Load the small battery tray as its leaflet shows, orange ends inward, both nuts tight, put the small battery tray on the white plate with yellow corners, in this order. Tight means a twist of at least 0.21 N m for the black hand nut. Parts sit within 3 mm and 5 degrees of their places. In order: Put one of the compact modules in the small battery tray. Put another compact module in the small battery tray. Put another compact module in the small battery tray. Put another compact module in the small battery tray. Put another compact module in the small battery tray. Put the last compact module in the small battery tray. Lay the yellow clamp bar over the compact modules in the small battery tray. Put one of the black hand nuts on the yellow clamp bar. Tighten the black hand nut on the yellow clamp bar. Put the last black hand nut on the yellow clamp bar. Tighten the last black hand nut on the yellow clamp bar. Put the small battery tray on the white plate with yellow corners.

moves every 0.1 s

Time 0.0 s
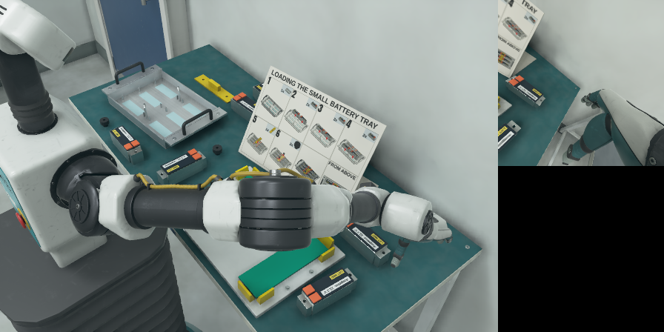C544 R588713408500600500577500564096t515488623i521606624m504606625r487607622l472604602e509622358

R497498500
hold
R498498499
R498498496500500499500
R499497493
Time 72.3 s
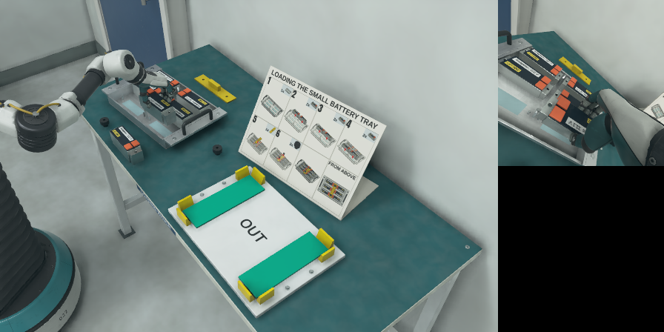C544 R424743581500600500573500568042t515519624i521576625m504576625r487576621l473571609e364699495

hold
hold
R499500498501499499500
R499505497501498499500
R499513497
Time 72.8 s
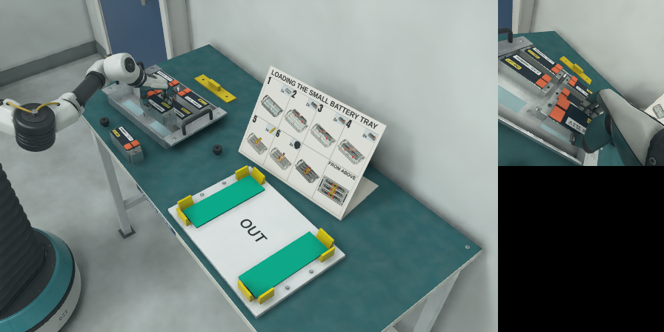C544 R424745580500600501572499569042t515519624i521575625m504576625r487576621l473571609e364697493

R499519499
R499521500
R498518500
R498512500
R498508500
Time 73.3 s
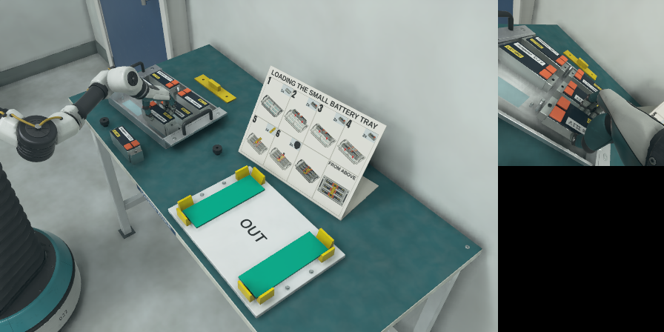C544 R425756580500600501572499569042t515519624i521575625m504576625r487576621l473571609e360709496

R498505499
R498504499
R499504499
R499505499
R499504499
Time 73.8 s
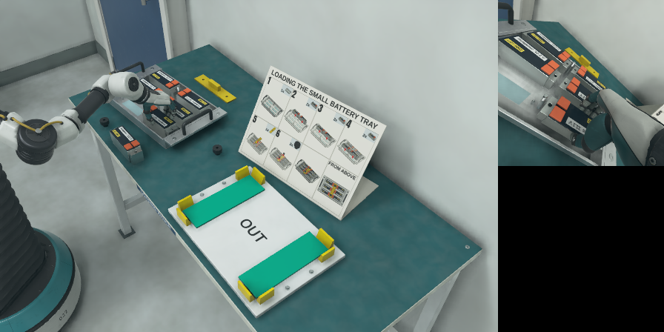C544 R424761580500600501572499569042t515519624i521575625m505576625r487576621l473571609e358713497

R499502499
R499501499
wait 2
R499502499t500516497i500491499m500495499r500498500
R499501499t500501500i500500501m500500501r500499500
R499500499t500498500i500502500m500502500r500502500l500502500
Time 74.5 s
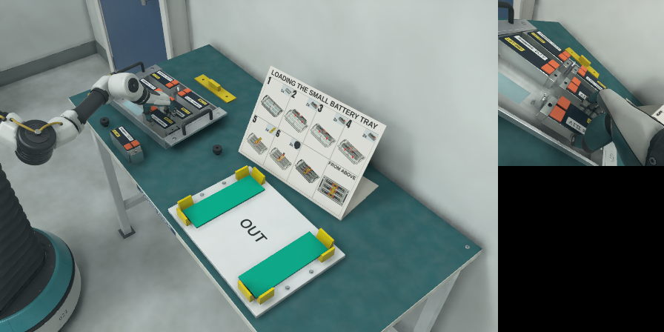C544 R425761580501600501572499569045t515517625i522577626m504577626r487577622l473571609e358714498

R499499499t500496500i500504500m500504500r500504500l500505500
R499498499t500491499i500508499m500509499r500508500l501511500
R499496500t500493500m499510500r500506500
R499492500t500497500i500502500m499511500r500502500l500507500
R498487501m499511500l499505500
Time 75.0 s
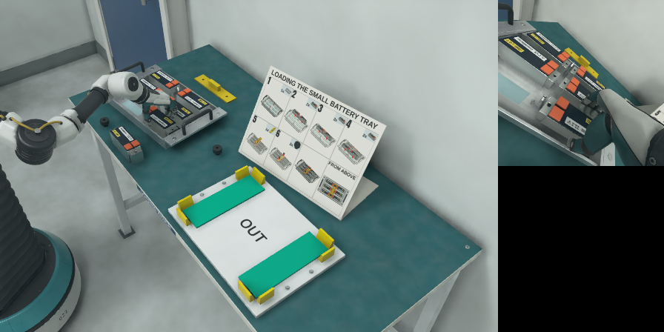C544 R425759580501600501572499569060t515509624i522584625m504586625r487584622l473583610e358713497

R492482505
R484479510500499501500t500501500m500496500
R473483517m500494500
R466490523500498500500
R461496527500498500500m500498500
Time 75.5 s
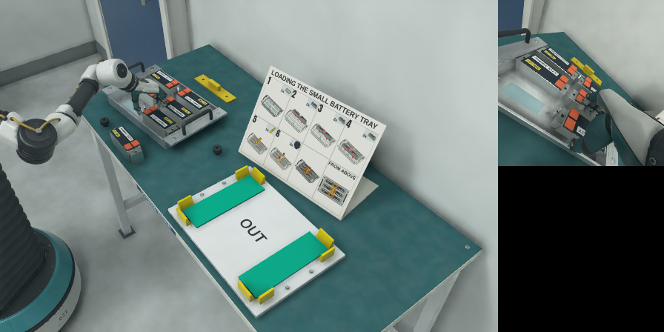C544 R414752588500600501571499570058t515511624i522583626m504584625r487583622l472586610e359713498

R461498527500498500500
R461499526499498501500
R462499525499498501500
R466498524500498500500
R473498519500498500500
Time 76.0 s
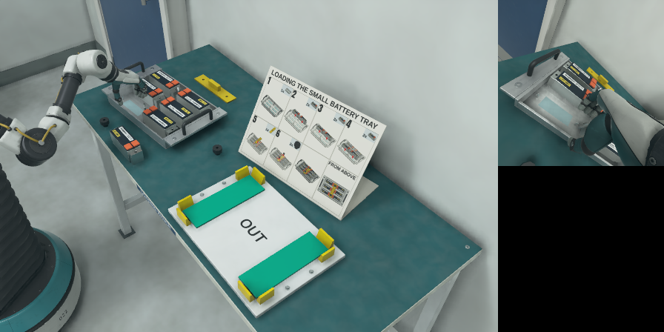C544 R396752601500600501569500573057t515511624i522583626m504583625r487583622l472586610e348731513

R484498511
R493499503
hold
hold
hold
hold
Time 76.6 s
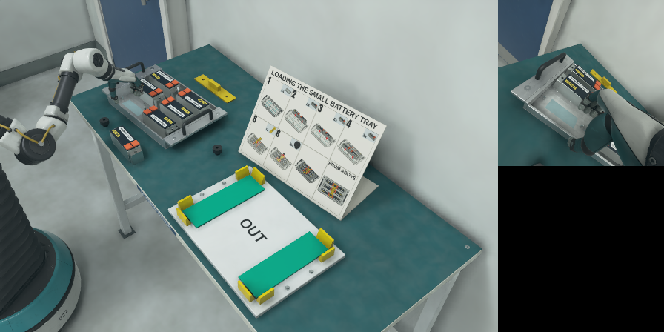C544 R393753602499600500568500573057t515511624i522583626m504583625r487583622l472586610e345735517

hold
R499498501
hold
hold
R499499500
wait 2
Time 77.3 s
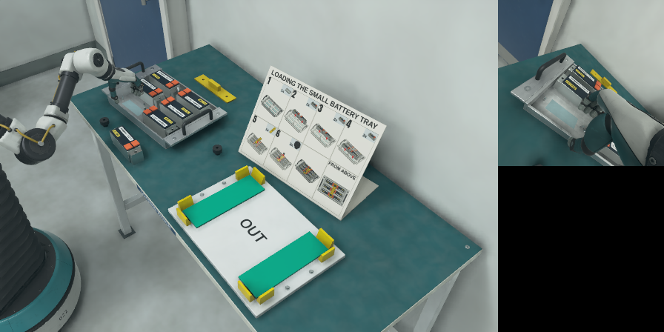C544 R393753603499600500568500573057t515511624i522583626m504583625r487583622l472586610e345735517

B496499495
B486496482
B473492466
B464489455
B461489452
